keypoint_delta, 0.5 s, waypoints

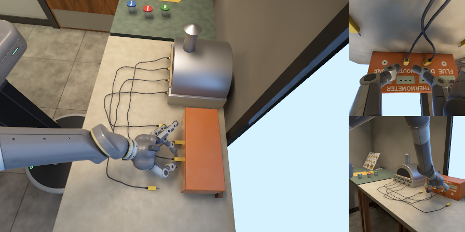R 50 665 167, 74 67 5, -3 -4 100, 29, tips 0 -27 176, 30 124 157, 0 25 179, -30 122 160. Camera 738, 8 89 45, 100 -9 0

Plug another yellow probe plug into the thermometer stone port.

R463499639464532494464532503t500500500i500500500m500501500r500504496
